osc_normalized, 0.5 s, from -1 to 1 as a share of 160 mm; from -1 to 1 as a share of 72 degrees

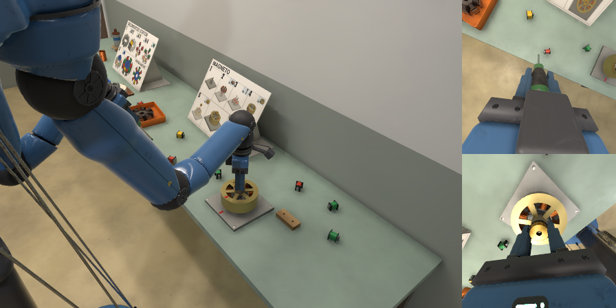R 557 -153 105, -1 0 -100, -80 -60 1, 35. L 447 241 241, 52 0 -85, 1 -100 0, 30. Base. Camera -109 -683 836, 62 53 -59, 65 -76 1

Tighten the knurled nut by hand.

[-0.004, -0.002, -0.002, -0.003, -0.002, -0.480, 1.00, 0.000, 0.000, 0.000, 0.000, 0.000, 0.000, 0.99, 0.000, 0.000, 0.000]
